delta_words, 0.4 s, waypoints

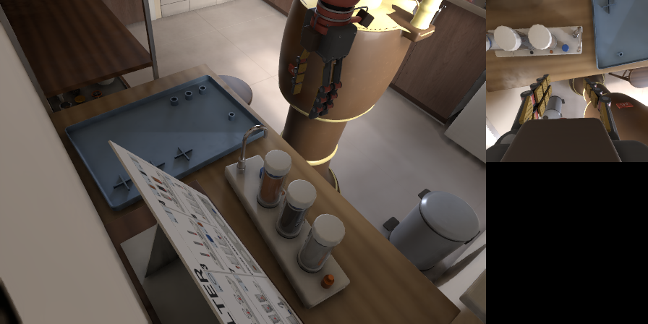R 179 440 557, 0 100 0, -48 0 88, 72. Base. Camera 720, 6 77 64, 100 -8 0

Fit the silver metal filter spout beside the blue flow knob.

R right 0 tipaway 0 open 52 B501500500
